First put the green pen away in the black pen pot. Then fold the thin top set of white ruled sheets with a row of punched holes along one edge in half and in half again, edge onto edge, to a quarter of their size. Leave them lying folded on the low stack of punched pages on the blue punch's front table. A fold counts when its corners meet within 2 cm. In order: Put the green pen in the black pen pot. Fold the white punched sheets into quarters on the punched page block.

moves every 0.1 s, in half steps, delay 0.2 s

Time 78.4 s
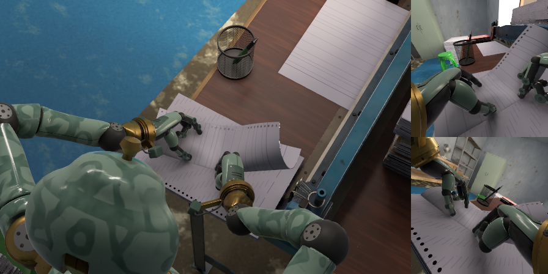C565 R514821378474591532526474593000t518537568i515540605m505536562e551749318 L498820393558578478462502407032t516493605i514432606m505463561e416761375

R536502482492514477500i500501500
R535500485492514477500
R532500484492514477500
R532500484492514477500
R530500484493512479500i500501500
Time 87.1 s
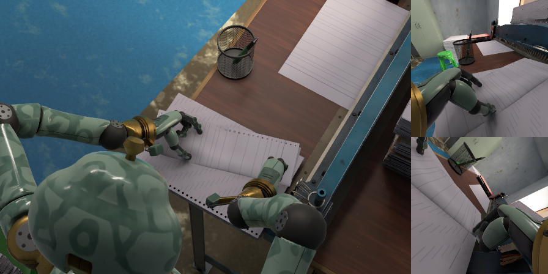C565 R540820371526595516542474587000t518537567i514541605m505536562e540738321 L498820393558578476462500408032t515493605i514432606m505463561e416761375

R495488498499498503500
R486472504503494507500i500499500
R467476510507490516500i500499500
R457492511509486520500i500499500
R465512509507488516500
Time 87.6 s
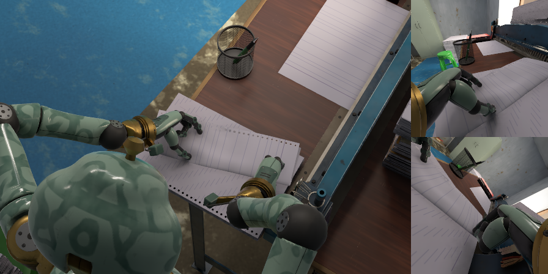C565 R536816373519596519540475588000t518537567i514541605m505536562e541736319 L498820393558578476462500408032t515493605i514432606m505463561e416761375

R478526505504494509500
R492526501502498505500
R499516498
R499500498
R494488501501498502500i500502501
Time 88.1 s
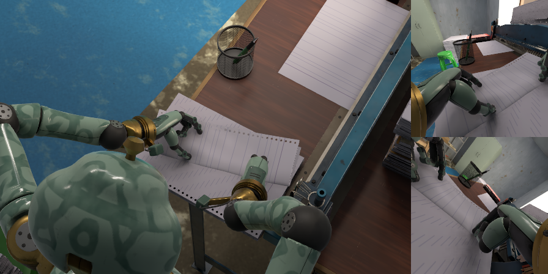C565 R530820374510597524537474589000t518537567i515539604m505536562e543740320 L498820393558578476462500408032t515492605i514432606m505463561e416761375

R479478507504492509500
R465478509505488517500
R459494512507486521500
R464512512508488518500
R478522505505494511500i500499500
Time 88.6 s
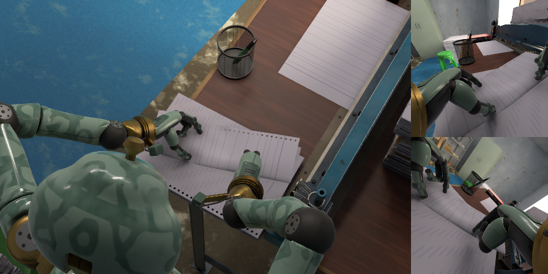C565 R523817377497596528532475591000t518537567i515541605m505536562e544739319 L498820393558578476462500408032t515492605i514432606m505463561e416761375

R491524500
R499516498501498502500
R499502498
R492484501500496504500
R478472505502492510500
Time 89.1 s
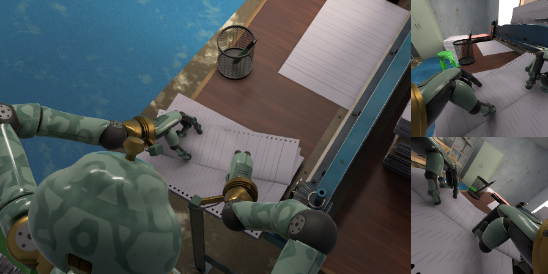C565 R520820378491595530531474592000t518537567i515540605m505536562e545744320 L498820393558578476462500408032t515492605i514432606m505463561e416761375

R462480513506488519500e514514496
R456500515508486523500
R469518509505490517500
R482526504504494509500
R494524501
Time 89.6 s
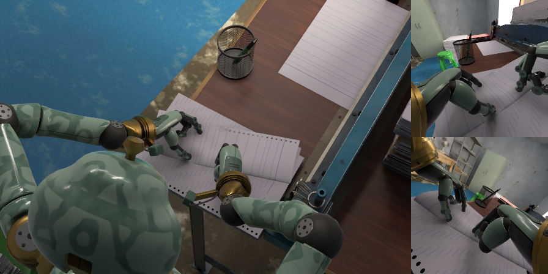C565 R510818381475591532525475593000t518537567i515540604m505536562e548748320 L498820393558578476462500408032t515493605i514432606m505463561e416761375

R499516498
R500512496
Ri499502501
hold
hold
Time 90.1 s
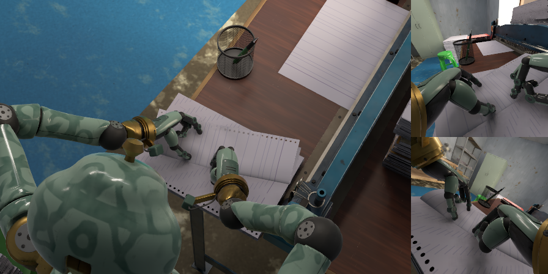C565 R509820381473590533525473593000t518537567i515540605m505536562e548752320 L498820393558578476462500408032t515492605i514431606m505463561e416761375

hold
hold
hold
hold
R502510499
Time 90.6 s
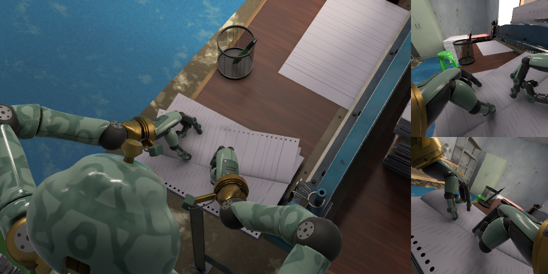C565 R509820381473590533524473593000t518537567i514540605m505536562e549752320 L498820393558578476462500408032t515492605i514431606m505463561e416761375

R500508500
R499508498497504499500 L499508498499504503500
R497508497497508499500 L500508500499508503500
R494508496498512501500 L498508501499512503500
R489508496498514501500 L498508501498514501500
R489508494498516501500 L499508503498518501500
R486508493499518498500 L499508503498520501500
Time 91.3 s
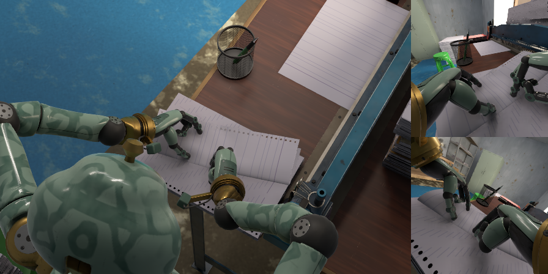C565 R509820381476591535532474591000t518537567i514541605m505536562e546751322 L498820394556578472455501411032t515492605i513432605m505463561e417759375

R487508495499518498500 L500508500499516503500
R489508496498514501500i500499500 L501508497499514503500
R492508497498510501500 L501508497499512503500
R494506496 L501508497496508502500
R497492497498502501500i500499499
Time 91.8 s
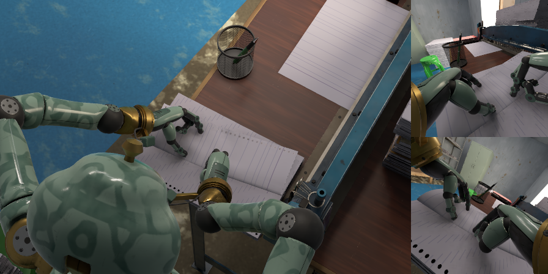C565 R506820380481591538545474585000t518537567i514541605m505536562e541752324 L497820395551578465443501418032t515492605i513432605m505463561e420755376

R498476496i500498499 L502508495499502503500
R503458488
R507450475i500501500
R511458465
R511470460 L500508496
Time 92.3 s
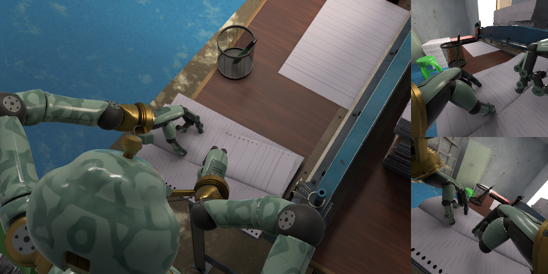C565 R506812378481591537546475585000t518537567i515538604m505536562e542744322 L497820395550578464441500419032t515492605i513432605m505463561e421755376

R506484473 L500508496
R502496490
hold
hold
hold
hold
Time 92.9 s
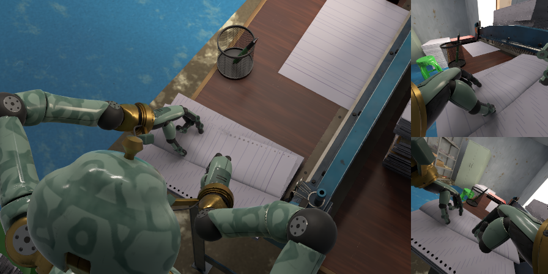C565 R507808373481591537546475585000t518537567i515538604m505536562e545740319 L497820395550578463441500419032t515492605i513432605m505463561e421755376

hold
R513508499497500493500
R527514501494500485500e498500501
R539522504490498478500e496500502
R544532505489498474500e492508508
R533540501491498480500
R517544499495500489500
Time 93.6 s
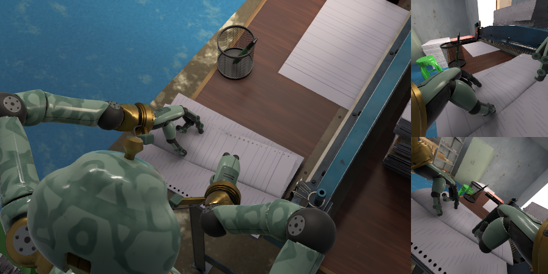C565 R515813374495595531541474587000t518537567i515538604m505536562e544741320 L497820395550578463441500419032t515492605i513432605m505463561e421755376

R506538499
R504528498
R501518497
R501516497i500501501
hold
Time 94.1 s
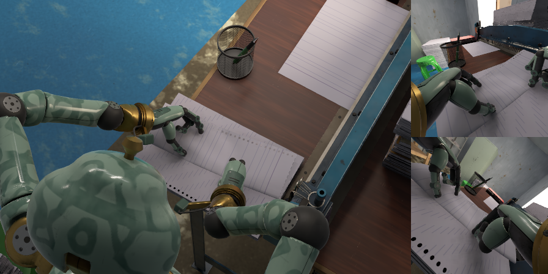C565 R518821374500596529540473588000t518537567i515537604m505536562e543746322 L497820394550578464441500419031t515491605i513431606m505463561e421755376

Ri499503501 L504508498
Ri499505502
R501514497
R503498497497500499500i499506502
R509480496497500497500
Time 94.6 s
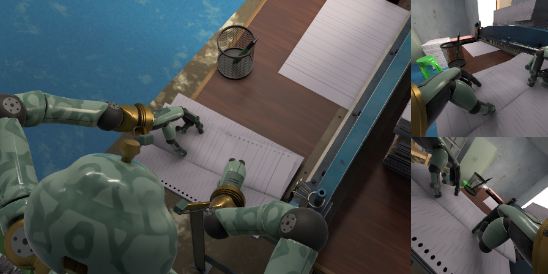C565 R518820373500596529540473588000t518537567i515539604m505536562e543746322 L497820394550578464441500419031t515491605i513431606m505463561e421755376

R526470489496506491500i499504501
R537478479493510484500
R530502480494508485500i500499500 L499508494
R518524487496504491500i500498499
R510530493
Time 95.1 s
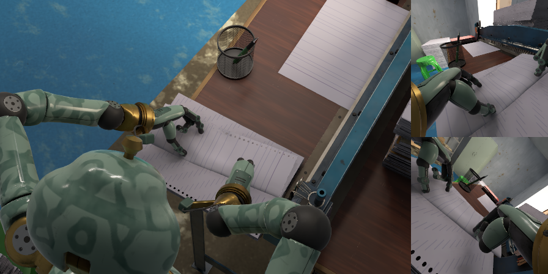C565 R524817370510596524541474587000t518537567i514542605m505536562e542740320 L498820395550578464441500419032t515493605i513432605m505463561e421755376

R503526497
R501518497i500499500
Ri500498500
R501518497
Ri500499500
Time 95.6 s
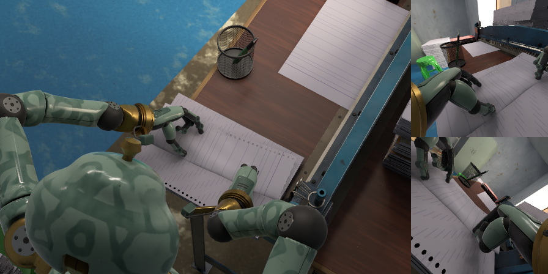C565 R525820370513596525541472587000t518537567i514541605m505536562e542743322 L497820394550578464441500419031t515491605i513431606m505463561e421755376

R502516499496500502500
R502512499
R504494498
R508476494497502497500
R524472485495508489500
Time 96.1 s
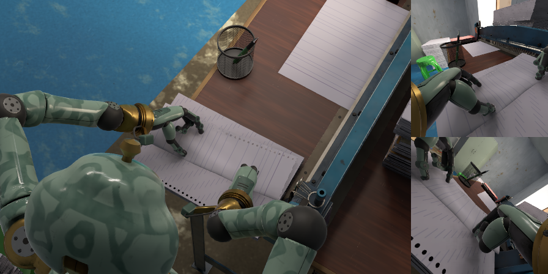C565 R525820370512596523542474587000t518537567i515540604m505536562e542742321 L497820395550578463441500419032t515492605i514432605m505463561e421755376

R536484477493510484500
R528508483492506488500
R516528491497504493500i500501500
R506530495e500528511
R503524497e503524507
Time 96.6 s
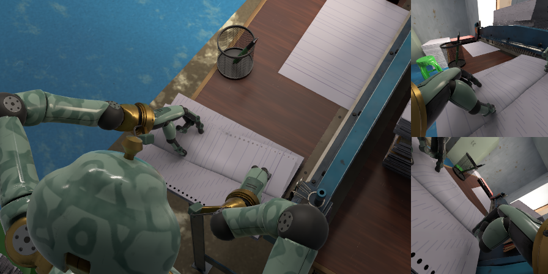C565 R532819366523596518544474586000t518537567i515539604m505536562e541739321 L498820395550578463441500419032t515492605i514432605m505463561e421755376

R501516497
R501516497i499504501
Ri500502501
Ri500502501
Ri500503501
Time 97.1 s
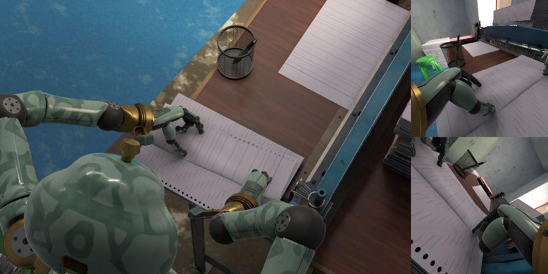C565 R532820366524595519544472585000t518537567i515539604m505536562e541742322 L497820394550578463441500419031t515491605i513431606m505463561e421755376

R504510498496500502500
R507490497496500500500i499502501
R515472494497502497500i499503501
R527474486495506489500i499502501
R534492478491510484500
R526516484492508488500i500499500
